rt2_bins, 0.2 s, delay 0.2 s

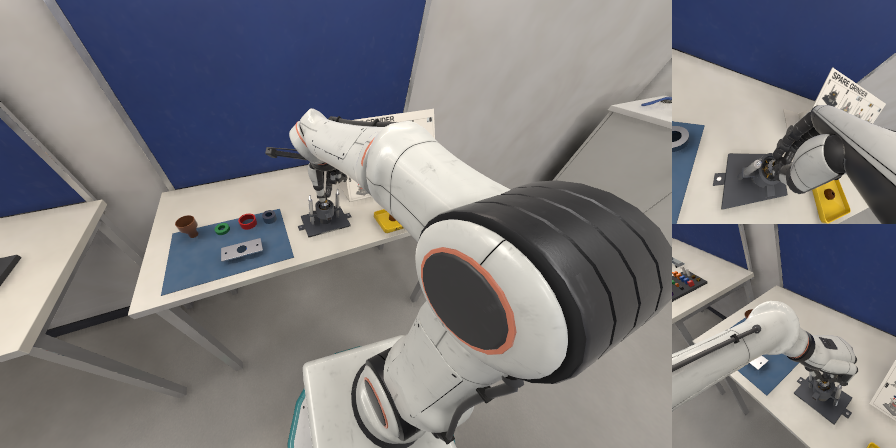R 599 31 130, 0 0 -100, 91 -42 0, 8, tips 21 51 176, 33 79 178, 9 81 178, -14 61 80, -31 59 72. Camera 19 137 592, 68 -17 -72, -25 -97 0

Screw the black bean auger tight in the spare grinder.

0 128 128 128 129 129 107 255 128 128 128 128 128 128 128 128 128 128 128 128 128 128 128
